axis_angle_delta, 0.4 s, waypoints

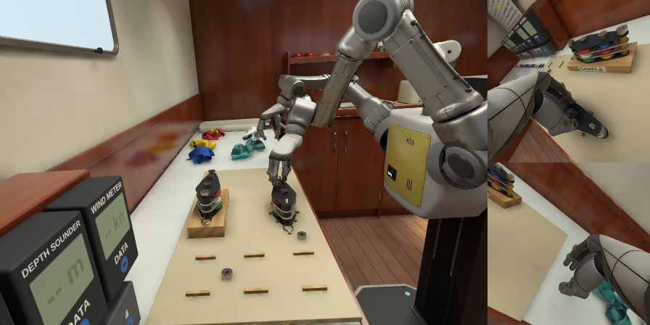R 502 -404 975, 0 0 -100, 100 0 0, 35, tips 14 25 134, 26 76 135, 7 76 135, -11 44 71. L 503 -21 923, 1 -1 -100, -61 -79 0, 31, tips 15 -27 134, 26 -74 135, 6 -74 136, -11 -43 71. Base. Camera 593 818 1269, 3 -95 -32, -100 -1 -6

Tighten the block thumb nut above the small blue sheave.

right position: -0.1 -0.1 0.0; rotation: 0.86 -0.51 -0.05 0.2; gripper: 3.5; thumb: 0.0 0.0 0.0; index: 0.0 0.0 0.0; middle: 0.0 0.0 0.0; ring: 0.0 0.0 0.0
left position: -0.4 -0.1 -0.1; rotation: 0.15 0.16 0.98 5.2; gripper: 3.2; thumb: 0.0 -0.1 0.0; index: 0.0 0.0 0.0; ring: 0.0 0.0 0.0
base: 0.0 0.0 0.0
